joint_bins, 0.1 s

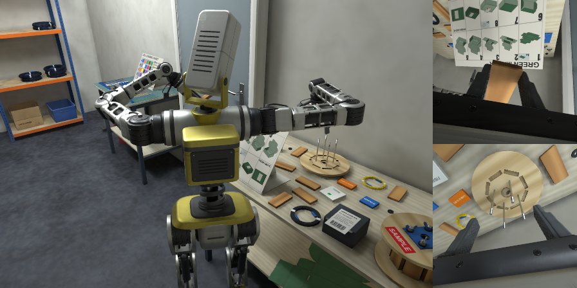R joints 67 100 -64 103 83 -93 82, 311 -562 1022, 1 -20 -98, 98 19 -3, 90. L joints 90 36 -67 103 111 -70 -21, 420 -6 1161, 0 -71 -71, 100 0 0, 45. Torso joints 437. Base. Camera -932 86 1620, 88 -11 -46, -13 -99 -2

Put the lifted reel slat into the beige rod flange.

148 126 111 124 132 125 120 209 127 128 127 129 127 129 128 82 131 128 128 128
